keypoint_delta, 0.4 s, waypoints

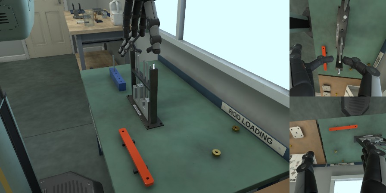R -3 129 514, 0 100 0, -36 0 93, 126, tips 0 -75 145, 23 74 147, 0 74 147, -23 74 147. L -5 268 828, -6 100 -2, 93 6 35, 20, tips 0 21 128, 23 -93 137, 0 -18 131, -23 -95 135. Base. Camera 570, 0 49 87, 100 1 0

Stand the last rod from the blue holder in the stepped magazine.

R501500502499500498499501498t500500500i500500500m500500500r500500500 L434499640495500498504500501t500499501i500491494m500500499r500493494 B500500500
